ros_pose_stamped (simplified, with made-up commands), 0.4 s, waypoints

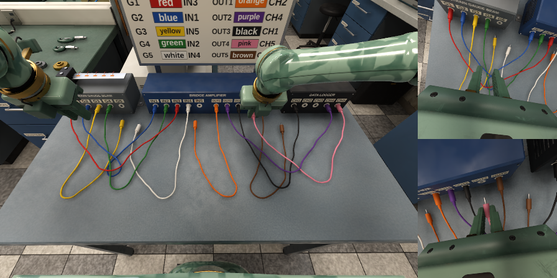R 553 -139 70, 34 0 -94, 0 -100 0, 12. L 465 319 153, 34 0 -94, 0 -100 0, 23. Base. Head 0 53. Camera 153 1 471, 60 0 -80, 0 -100 0
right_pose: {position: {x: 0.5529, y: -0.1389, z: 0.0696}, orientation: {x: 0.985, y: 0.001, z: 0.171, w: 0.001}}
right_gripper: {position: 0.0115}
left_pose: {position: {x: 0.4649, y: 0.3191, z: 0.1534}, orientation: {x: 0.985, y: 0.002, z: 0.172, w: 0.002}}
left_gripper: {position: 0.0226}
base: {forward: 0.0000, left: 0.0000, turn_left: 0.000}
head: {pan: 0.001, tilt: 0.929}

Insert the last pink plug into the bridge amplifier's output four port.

right_pose: {position: {x: 0.5754, y: -0.1391, z: 0.0516}, orientation: {x: 0.985, y: 0.004, z: 0.175, w: 0.000}}
right_gripper: {position: 0.0000}
left_pose: {position: {x: 0.4649, y: 0.3187, z: 0.1534}, orientation: {x: 0.985, y: 0.002, z: 0.172, w: 0.002}}
base: {forward: 0.0001, left: 0.0000, turn_left: 0.001}
head: {pan: 0.003, tilt: 0.929}
